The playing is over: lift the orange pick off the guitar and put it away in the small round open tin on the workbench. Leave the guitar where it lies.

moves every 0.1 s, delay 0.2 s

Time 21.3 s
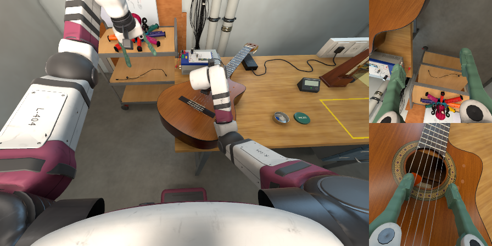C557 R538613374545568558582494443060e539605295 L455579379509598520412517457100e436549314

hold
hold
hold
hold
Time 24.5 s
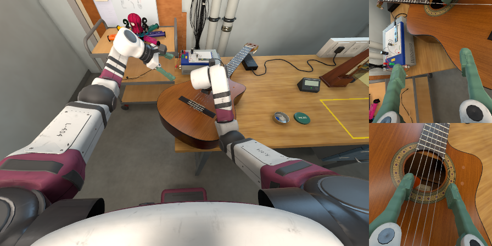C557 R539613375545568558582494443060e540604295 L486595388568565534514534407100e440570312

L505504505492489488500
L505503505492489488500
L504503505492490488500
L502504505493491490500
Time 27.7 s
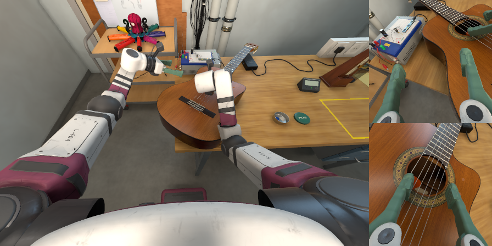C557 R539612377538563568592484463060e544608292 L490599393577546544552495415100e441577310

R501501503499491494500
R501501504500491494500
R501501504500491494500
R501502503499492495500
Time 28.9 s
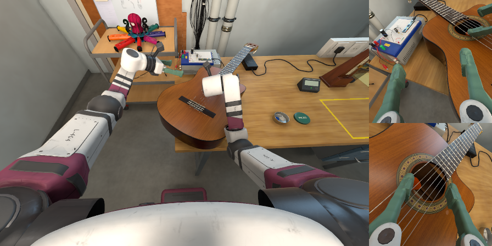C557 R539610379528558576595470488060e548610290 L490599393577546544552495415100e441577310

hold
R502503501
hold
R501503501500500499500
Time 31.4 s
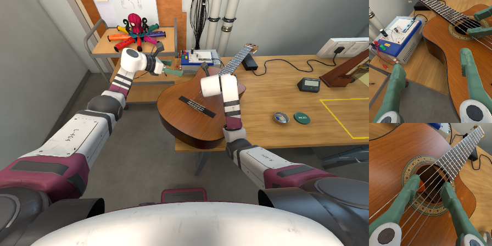C557 R537611380527558577595469490040e547610291 L490599393577546544552495415100e441577310

R500504501500500499505
hold
hold
hold
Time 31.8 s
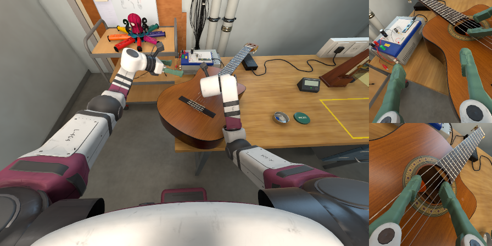C557 R536611380527558577594468491035e547610290 L490599393577546544552495415100e441577310

R500504502
R499504502499499499494
hold
hold
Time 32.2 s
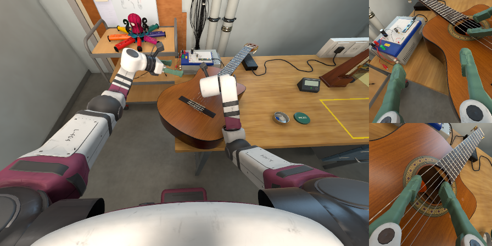C557 R536611380527558577594468491034e546610290 L490599393577546544552495415100e441577310

R500504501499500500504
hold
hold
hold
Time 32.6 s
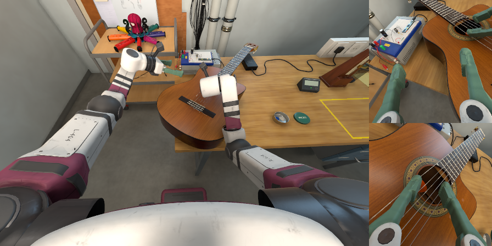C557 R536611380526558577594468492034e546610290 L490599393577546544552495415100e441577310

hold
R502503502
R501504502499500499500
R499504502
hold
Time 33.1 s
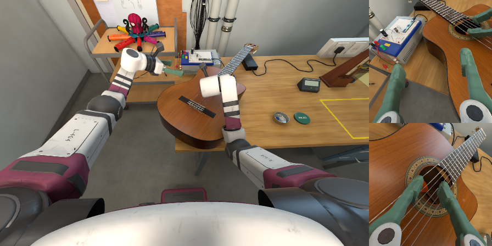C557 R535612380526558577594468493028e547610290 L490599393577546544552495415100e441577310

R500504502
R500504502499500499494
hold
hold
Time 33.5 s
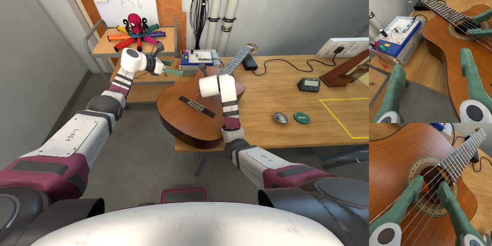C557 R535612380526558577594467493028e546610291 L490599393577546544552495415100e441577310

R501504502500500500504
hold
hold
R501504502499500499500
hold
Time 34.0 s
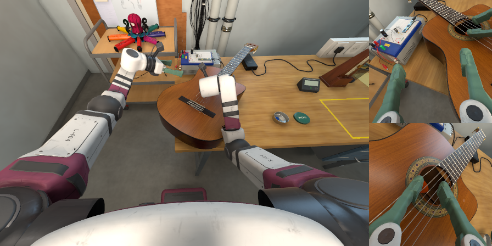C557 R535612380526558577594467493028e546610290 L490599393577546544552495415100e441577310

hold
R502503502500500499514
hold
R501504502
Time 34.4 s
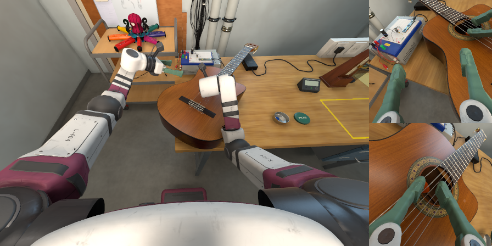C557 R535612380526558577594467493022e546610290 L490599393577546544552495415100e441577310

R499505503499500499494
hold
hold
hold
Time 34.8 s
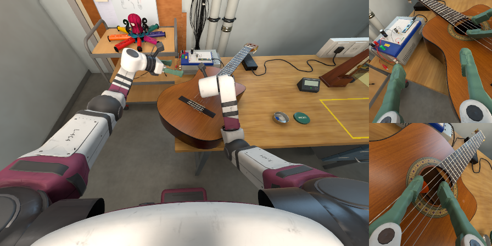C557 R534611381526557578594466493031e545610291 L490599393577546544552495415100e441577310

hold
R500506503
R503505503
R504504503
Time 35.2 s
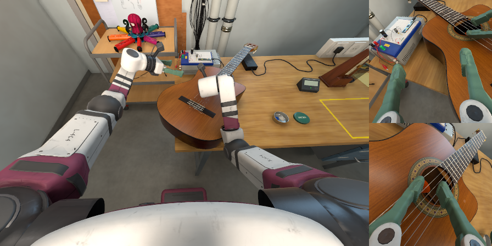C557 R534612380525558577594467494021e545610291 L490599393577546544552495415100e441577310

hold
R502505503500499499500 L501501502
R501505504499499499494 L501501502
hold
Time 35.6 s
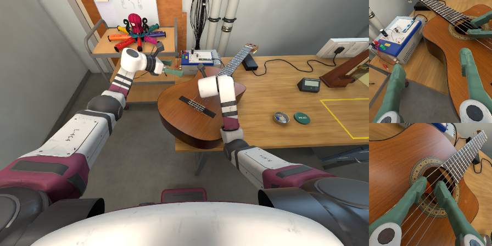C557 R534612380525558577594466495016e545610290 L490599393577546544552495415100e441577310

R502505503 L501502502
R501505503500500499505 L500502502
hold
R502505503
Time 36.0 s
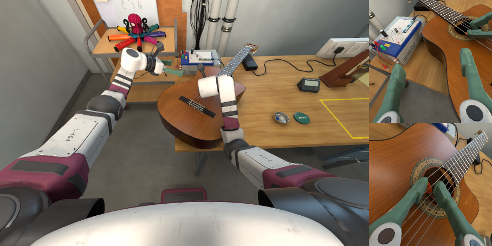C557 R533612380525558578594466496010e545610290 L490599393577546544552495415100e441577310

R501505503499500499496
hold
R501505503
hold
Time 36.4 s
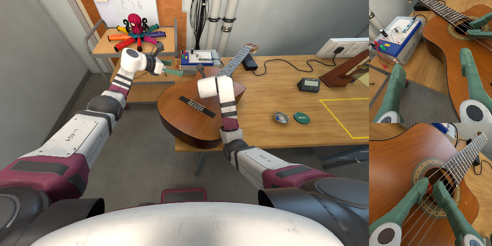C557 R533612381525558578594465496010e544610290 L490599393577546544552495415100e441577310

L501502502
hold
hold
R503504503
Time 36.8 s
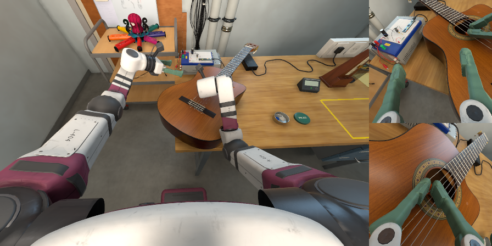C557 R533613381525558578594465496003e545610290 L490599393577546544552495415100e441577310

R502504503
L501501502
hold
hold
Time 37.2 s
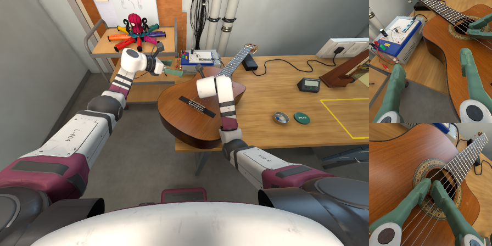C557 R532613381525558578594465496002e544610290 L490599393577546544552495415100e441577310

R503504502501502504500
R503504501502505507500
R504504501502507509500
R504504501502507508503
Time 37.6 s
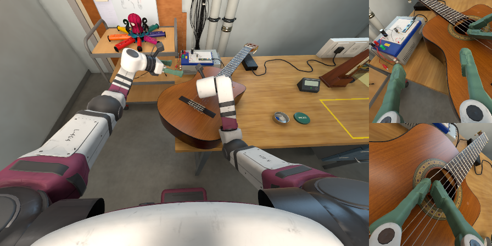C557 R532613381524558578595469494002e544610290 L490599393577546544552495415100e441577310

R503504501501504505500
R503504501500502502500
R504504500500503503500
R505504500501505506500
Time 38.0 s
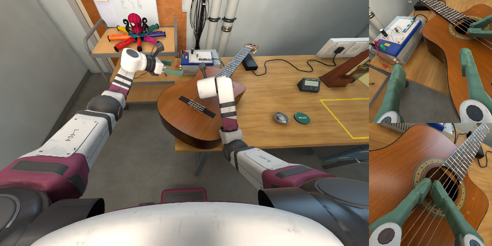C557 R533613381524558578597478486001e545610290 L490599393577546544552495415100e441577310

R504505500501505507500
R504505500501505506500
R503504501501504504500
R503504501
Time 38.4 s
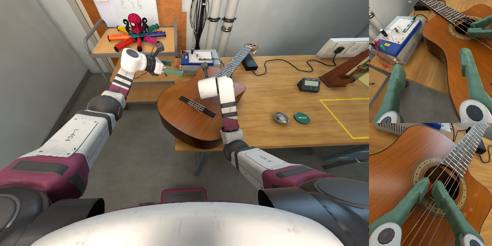C557 R533613380524558578597486481007e545610289 L490599393577546544552495415100e441577310

hold
hold
R504504501499502501500
R505504501500503503505
hold
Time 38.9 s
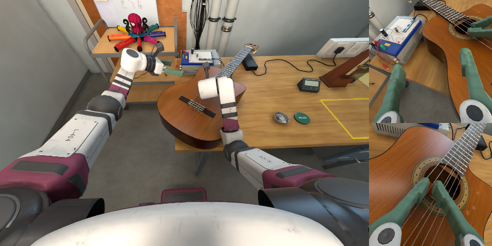C557 R533613380524558578597490478007e545610289 L490599393577546544552495415100e441577310

R504504501
hold
hold
R505505501500502502500
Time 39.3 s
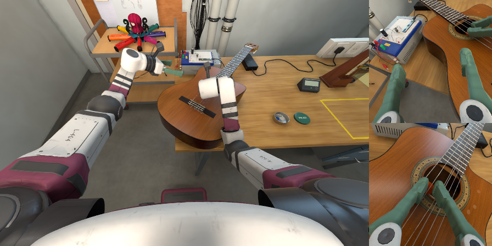C557 R533613380524558578597493476011e546610289 L490599393577546544552495415100e441577310

R506505501500504504500
R506505502500504504500
R506505502500504503500
R506505502500503502500
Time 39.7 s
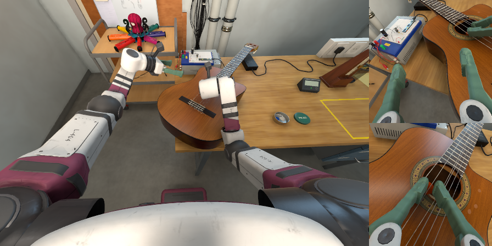C557 R534613380524558578596496473011e546610289 L490599393577546544552495415100e441577310

hold
R505505501
hold
hold
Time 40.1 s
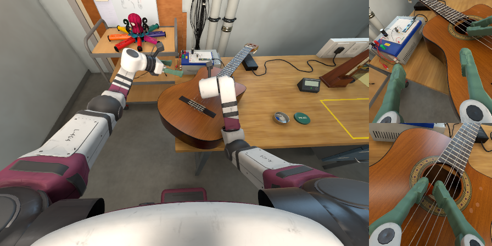C557 R534613381524558578596500470010e546610290 L490599393577546544552495415100e442577310

R505505500
R506505499
R507505498500501501500
R507505498500502502500
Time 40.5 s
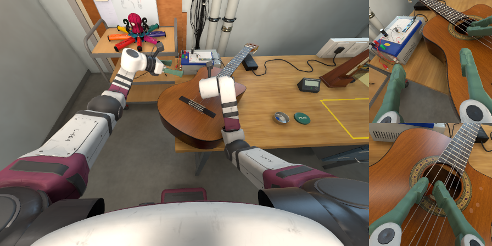C557 R534613381524558578596500470011e546610290 L490599393577546544552495415100e441577310

R507506498500503503500
R506506498500504504500
R506506497500504504500
R506506497500504504500
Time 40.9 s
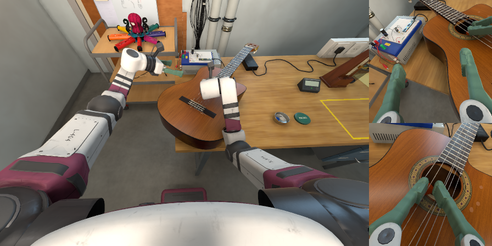C558 R535613380524557578595503469011e547611289 L490599393577546544552495415100e442577310

hold
L502499500
hold
hold
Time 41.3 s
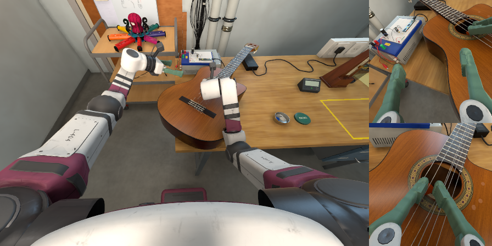C558 R535613380524557579593509466011e548611288 L490599393577546544552495415100e442577309

R505505498499502501500
R504505499
R503505499
R504505499499502501497
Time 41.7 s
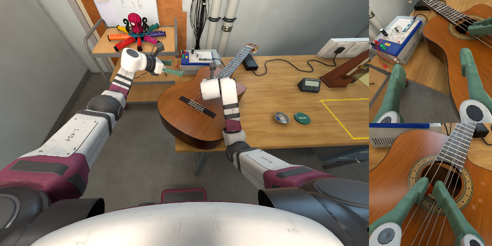C558 R535613380524557579593509465011e548611288 L490599393577546544552495415100e442577310

R504505499
hold
L502500500
hold
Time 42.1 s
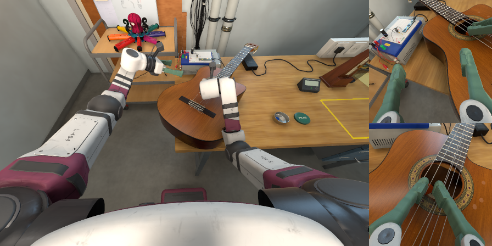C558 R535613380524557578593510464008e547611289 L490599393577546544552495415100e441577310

hold
hold
R503505498
R502505499
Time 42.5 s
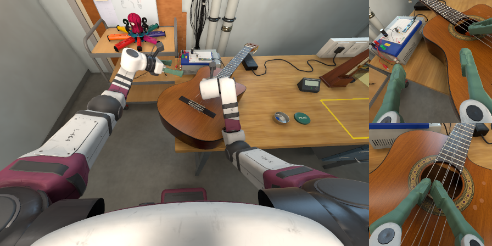C558 R535614380524557578593510464002e547611289 L490599393577546544552495415100e441577310

hold
R502505499499501501500
hold
hold
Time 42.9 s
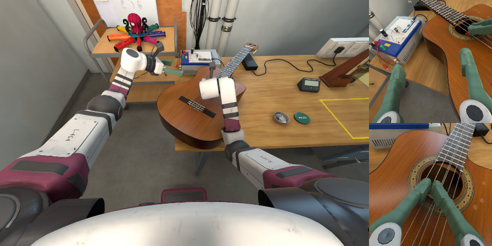C557 R534614381524557578593510464002e546611289 L490599393577546544552495415100e441577310

R501505498
R500505499
R499505499
R498505499
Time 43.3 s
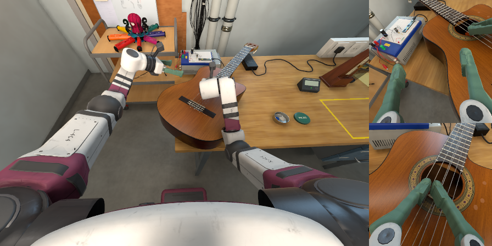C558 R534614380524557579593511464002e546611289 L490599393577546544552495415100e441577310

R497505500
R497505500
hold
R497505500
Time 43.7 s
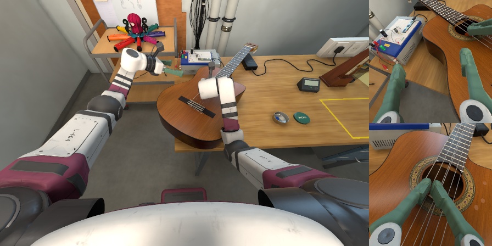C557 R533613381524557578593511464002e545610289 L490599393577547544552495415100e441577310

hold
hold
L499501501
R497505499
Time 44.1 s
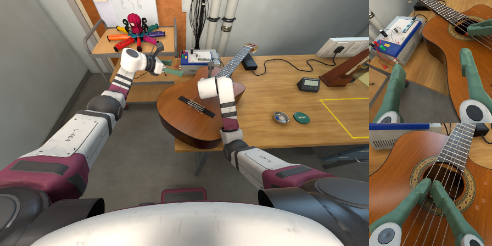C557 R533613381524557578592511463001e544610289 L489599393576547545552495415100e441577310

R496505500
R495505500
R495505500
R494505501
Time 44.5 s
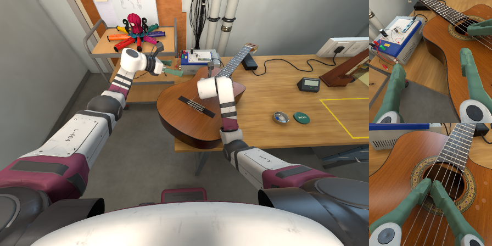C557 R533613381525557578592511463001e544610289 L489599393576547545552495415100e440577310

L499501501
hold
hold
R496505499499499501500
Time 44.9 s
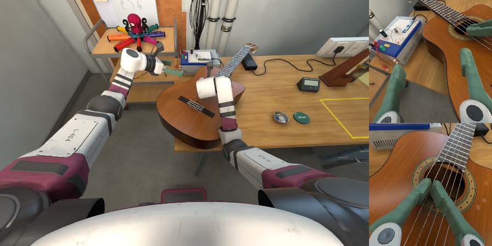C557 R532613381525557578592511463001e543610290 L489599393576547545552495415100e440577310

R497505498500498502500
R497504497501497502500
R498504496501497502500
R498505496501496502500
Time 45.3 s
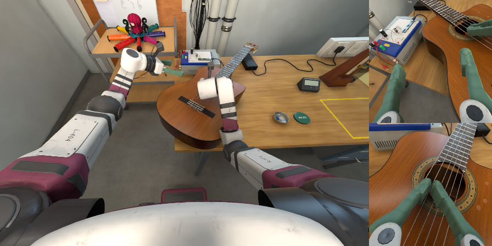C558 R532613381523556580593512465001e545611288 L489599393576547544552495415100e440577310

R499505496501496502500
R499505496501497502500 L499500501
R498505497501498501500
L499500500
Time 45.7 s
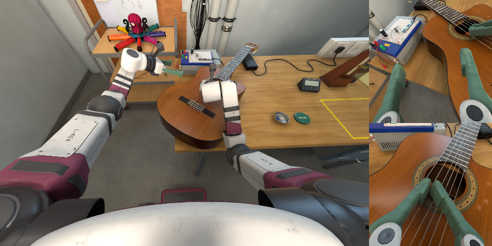C558 R533613380517554583594516470002e547613286 L490599393577547544552495415100e441577310

R499506497 L500500500
hold
L500500500
hold
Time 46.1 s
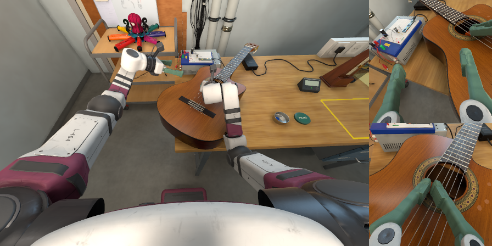C558 R533613379517552584594516471002e548613285 L490599393577547544552495415100e441577310

hold
R499506499
R498506501 L499500500
R498506502
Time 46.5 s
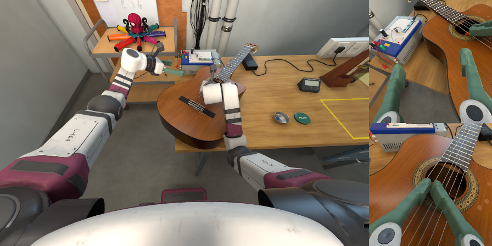C558 R532613379517552584594516471002e548613285 L490599393577547544552495415100e441577310

R498506503
R498506504
R498506504 L500502502
R499506504499500501500
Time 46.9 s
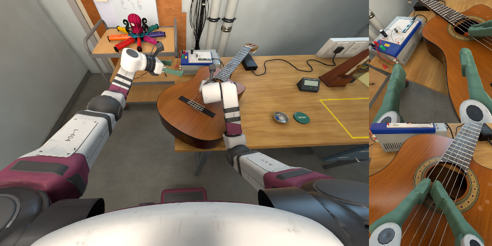C557 R532613381516553583594516471002e547613287 L489599393577546545552495415100e441577310

hold
hold
R500506504498499499500 L500502503
R500506505498498497500
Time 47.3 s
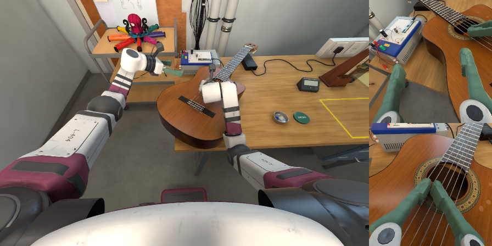C557 R532613381516553583594516471002e547613287 L489599393576546545552495415100e441577310

R500506506
R500506507
R501506507 L500502504
R501506508
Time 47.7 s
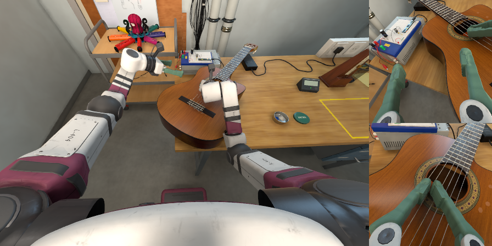C557 R532613381516554583595513473002e548612288 L490598393577546545552495415100e441577311

hold
hold
hold
hold
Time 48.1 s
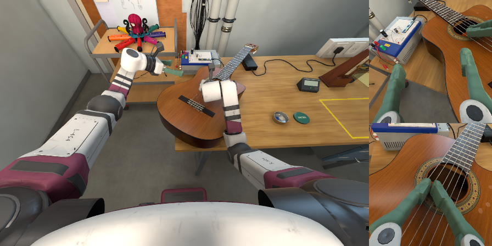C557 R532613382516554583595514473002e548612288 L490598393577546545552495415100e441577311

R503506505499500498500
R504505504499500497500
R505505504499501497500
R506504504499501497500
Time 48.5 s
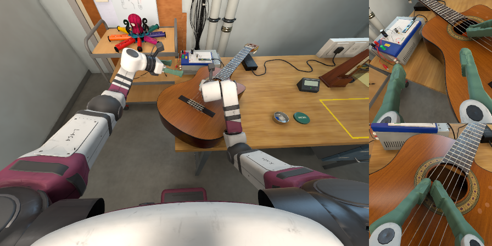C557 R532613382517554583596512473002e548612288 L490598393577546545552495415100e441577311

R506504504500501498500
hold
R505504502
R505504502499500499500
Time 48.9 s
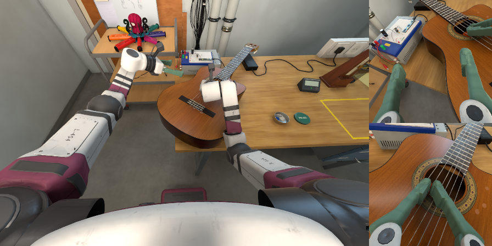C557 R533613381519553583595509472002e548612287 L490599393577546544552495415100e441577310

hold
hold
R504504502 L503501502500500501460
L503502502500499502460
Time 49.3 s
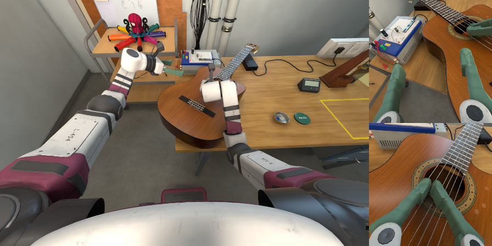C557 R534613381519553582596509472002e548612287 L490599393577546544552495415100e442577310

R504504501 L504502502500498503460
R503504501 L504503503500498503500
R502504501 L504503503501498504500
R502504500 L504504503501498504460
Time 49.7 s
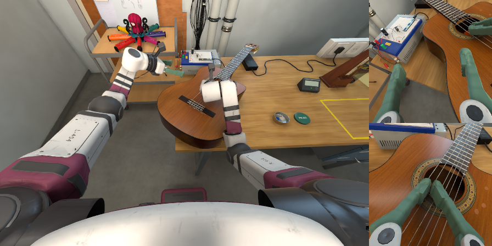C557 R534613381519553582596509472002e548612287 L491599393574548546554497416097e442577310

R502504500 L503506504501498504460
L503506504501498505460
L504507502500498505460
L504508502500498504460
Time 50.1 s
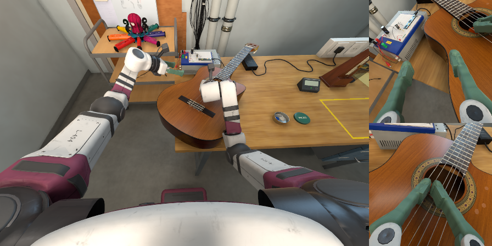C557 R533613381519553583596509472002e547612287 L492601395569553549557503418059e443578309

L504510503501498504460
L504512503501498505460
L504514502501498505500
L504515502501498504500
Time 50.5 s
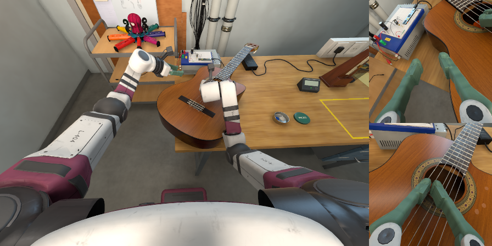C557 R533613381519553583596509472002e547612287 L493605395565556551558506419027e444579309

L504515502500497504500
L504516502500497504500
L503517503501498504500
L503517503501499504500
